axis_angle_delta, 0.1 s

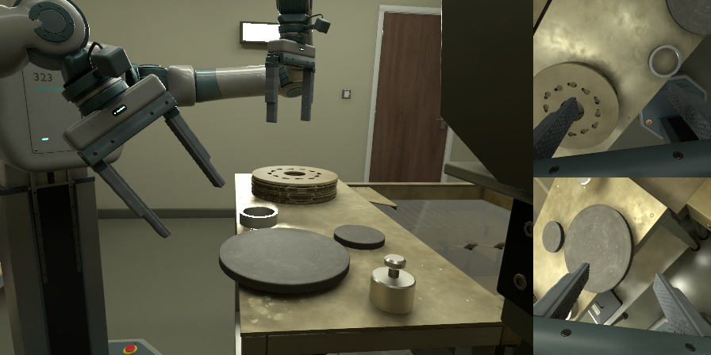R 610 -51 128, 29 50 -82, -16 -82 -55, 92. L 497 341 234, 0 0 -100, 0 -100 0, 128. Camera 988 -345 272, -62 76 -22, 77 64 2

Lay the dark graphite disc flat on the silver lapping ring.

right position: -1.2 1.3 -2.1; rotation: 0.87 -0.36 -0.35 11.5; gripper: 8.6
left position: 0.0 0.0 0.0; rotation: 0.83 -0.55 -0.08 0.1
